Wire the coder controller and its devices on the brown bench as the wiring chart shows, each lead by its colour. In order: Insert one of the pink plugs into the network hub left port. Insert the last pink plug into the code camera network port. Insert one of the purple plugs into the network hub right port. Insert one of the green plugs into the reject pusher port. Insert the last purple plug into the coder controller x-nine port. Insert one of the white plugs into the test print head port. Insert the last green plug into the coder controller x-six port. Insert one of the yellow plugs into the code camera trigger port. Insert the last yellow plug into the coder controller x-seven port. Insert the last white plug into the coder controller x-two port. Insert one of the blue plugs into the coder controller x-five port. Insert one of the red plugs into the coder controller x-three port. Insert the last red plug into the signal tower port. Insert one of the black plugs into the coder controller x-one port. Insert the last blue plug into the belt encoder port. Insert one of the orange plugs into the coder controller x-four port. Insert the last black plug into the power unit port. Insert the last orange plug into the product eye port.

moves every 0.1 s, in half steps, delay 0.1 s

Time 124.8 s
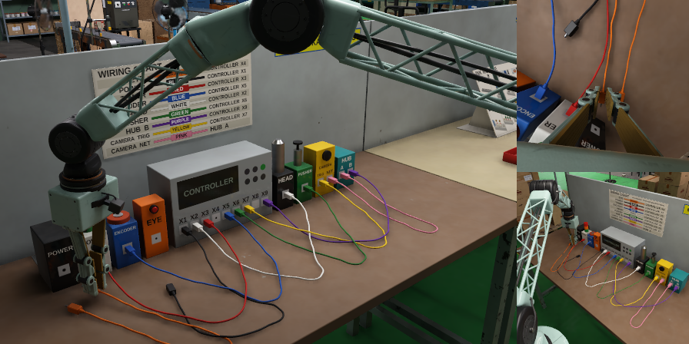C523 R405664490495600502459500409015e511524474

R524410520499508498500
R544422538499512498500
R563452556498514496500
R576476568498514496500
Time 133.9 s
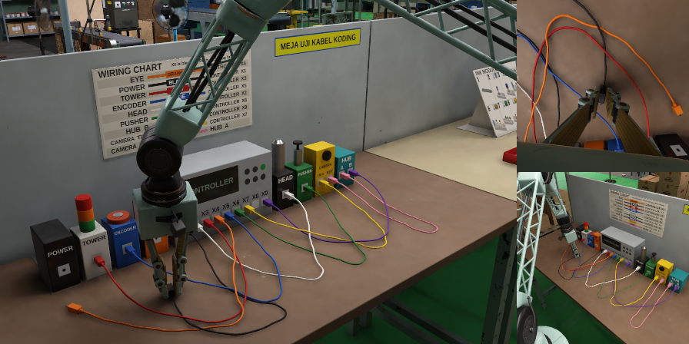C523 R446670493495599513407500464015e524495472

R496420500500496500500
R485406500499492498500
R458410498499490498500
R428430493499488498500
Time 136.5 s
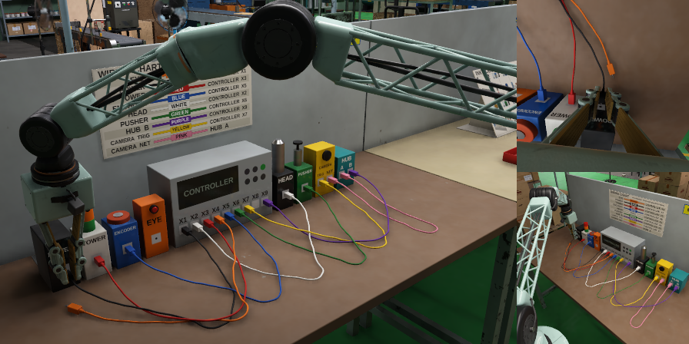C523 R391660492491599511421500438015e508534470

R495500509
R495500509
R493498509
R493500509
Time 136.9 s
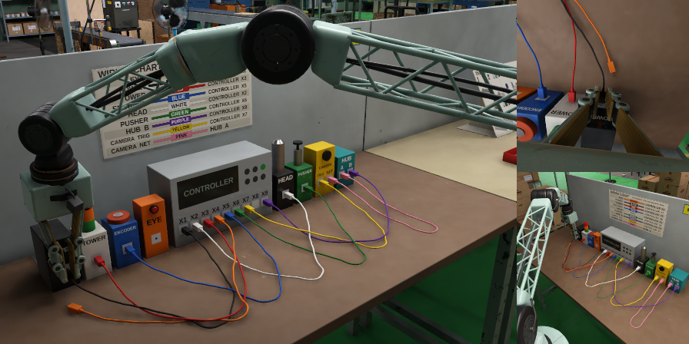C523 R390660494492599511421500438015e507536471

R491500510
R489500511
R490500513
R488500514
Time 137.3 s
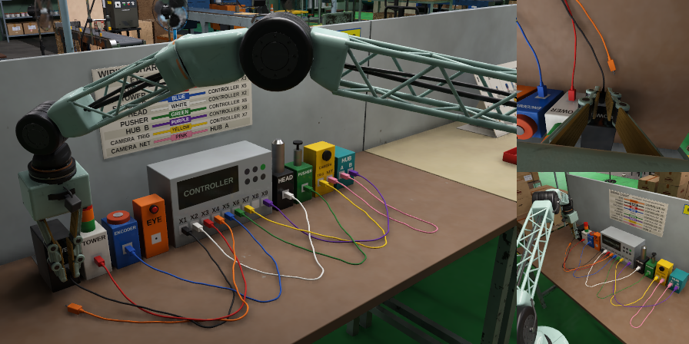C523 R389660495493599510421501438015e507539472

hold
hold
hold
R497500503
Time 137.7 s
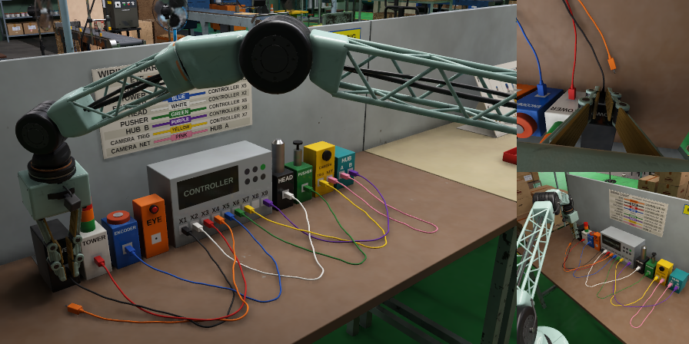C523 R389660495493599510421500438015e506540472

R500500500501498502514
R500500500501500502508
hold
hold
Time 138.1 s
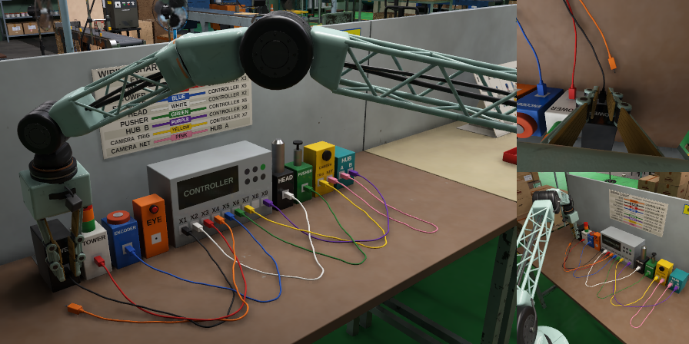C523 R389660496492599510421500438028e507538472

hold
hold
R500498500500498500500
R501484497500492500500
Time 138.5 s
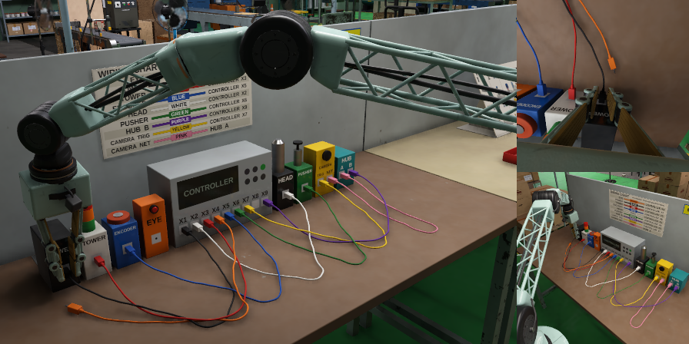C523 R389660495491599511421500438023e507538472

R505468491499486498504
R515456470498476496500
R522462449496468495500
R528482436495464493500
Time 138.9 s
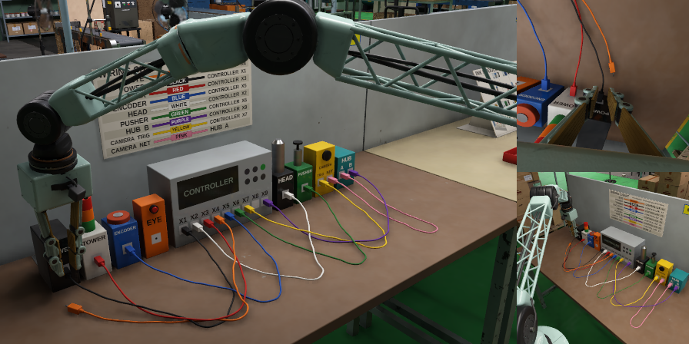C523 R391653491491599509431500428027e508532471

R526502439494462492500
R517516458494462492500
R509518479495466493500
R502516495496478495500
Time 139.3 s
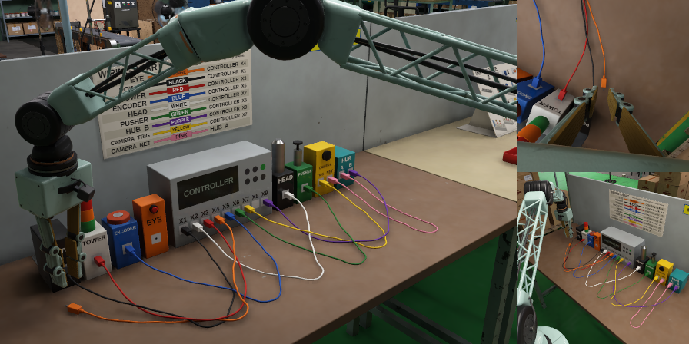C523 R395653480494600504453501412027e510525467

R502510499
hold
hold
hold
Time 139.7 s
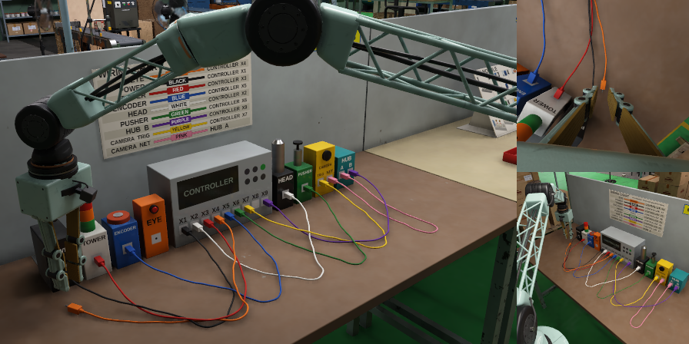C523 R395655480495600502459500409027e509528467

R509522496
R518546490
R520562490
R515560494500498500500
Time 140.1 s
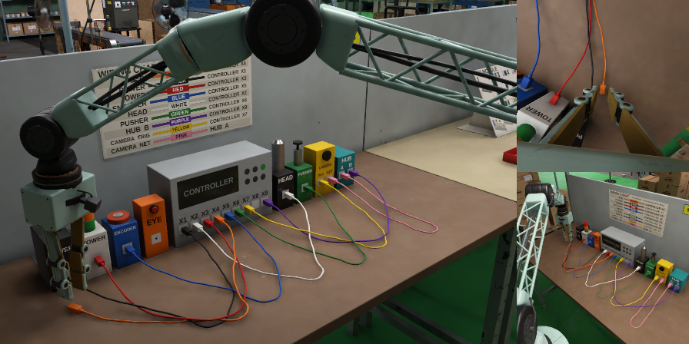C523 R398662479495600502459500409027e509528467

R509548496
R504534498
R500514500
hold
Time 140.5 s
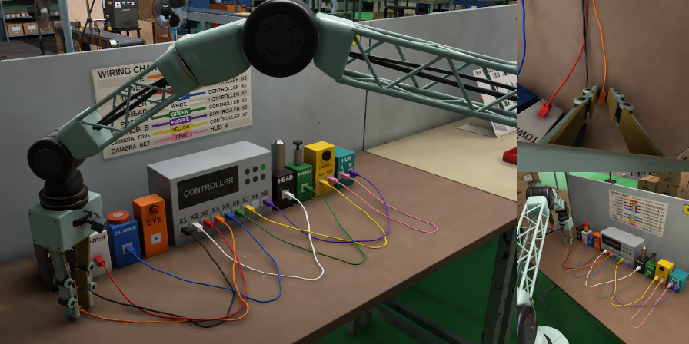C523 R399671478496600502460500408027e508532467

hold
R500500500500500500473
R500500500
hold
hold
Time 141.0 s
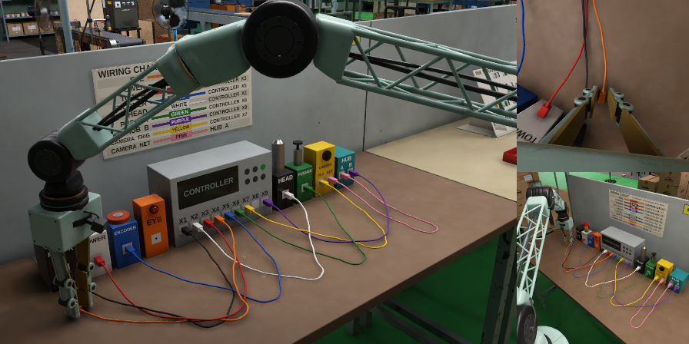C523 R399671478495600502460500408022e508532467

hold
hold
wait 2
R500478500
R500452500500502500500
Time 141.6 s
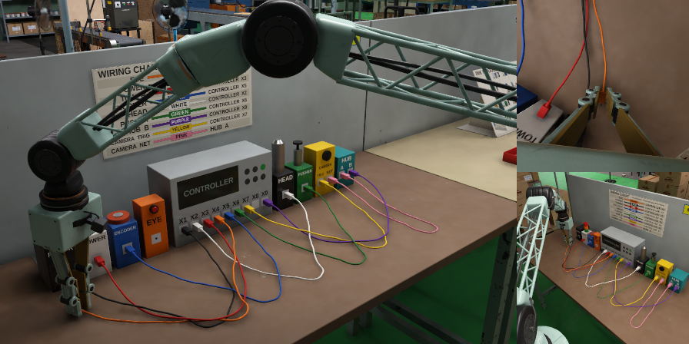C523 R399671478495600502460500408015e508532467

R503420501500506500500
R508408508499510498500
R524408527499514498500
R542422549499518498500
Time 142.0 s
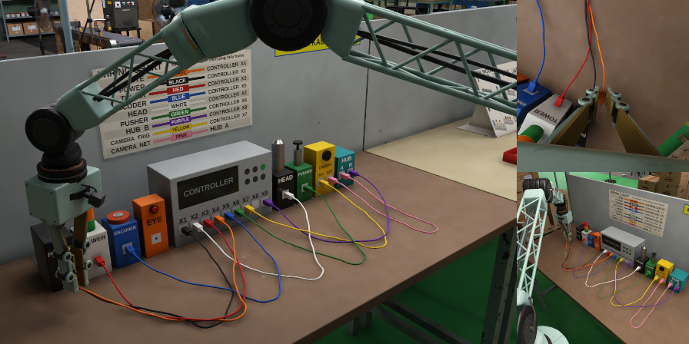C523 R400654479494600502455500411015e511522467

R557452569499520498500
R568478580498520496500
R572498583500520496500
R572500585500518496500
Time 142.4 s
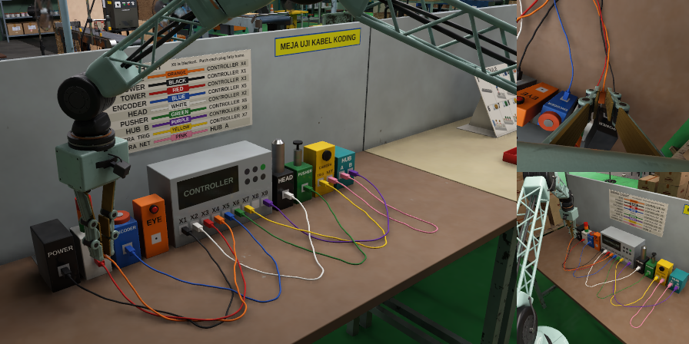C523 R413645494494600503443499418015e519505474

R571498585500518496500
R572500585500520496500
R570504584501520497500
R569516582501518497500
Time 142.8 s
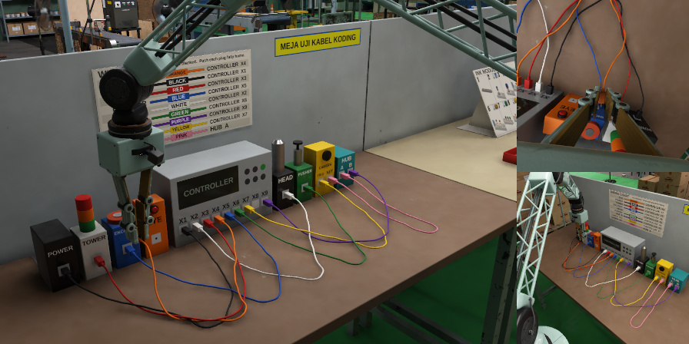C523 R428645512495600503431499427015e526495485

R555536568501518497500
R537554552501518497500
R516560528503512497500
R503550512503506497500
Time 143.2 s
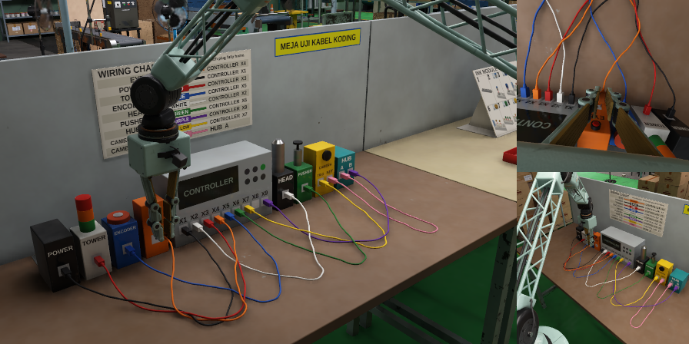C523 R438654526496600503423499437015e530494495

R496532506
R493518509
R493504509
R494502507
